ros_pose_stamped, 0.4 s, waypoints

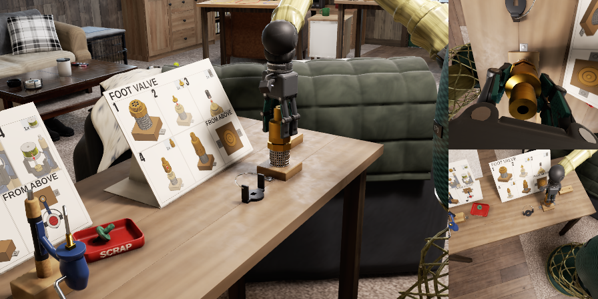R 560 -118 928, -1 0 -100, 67 -74 0, 55. Base. Camera 595 1180 1382, 8 -93 -37, -100 -7 -3
pose: {position: {x: 0.5604, y: -0.1180, z: 0.9280}, orientation: {x: -0.934, y: -0.358, z: 0.004, w: 0.001}}
gripper: {position: 0.0548}
base: {forward: 0.0000, left: 0.0000, turn_left: 0.000}

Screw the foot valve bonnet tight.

pose: {position: {x: 0.5619, y: -0.1180, z: 0.9278}, orientation: {x: -0.998, y: 0.062, z: 0.001, w: 0.000}}
gripper: {position: 0.0450}
base: {forward: -0.0001, left: 0.0000, turn_left: 0.000}
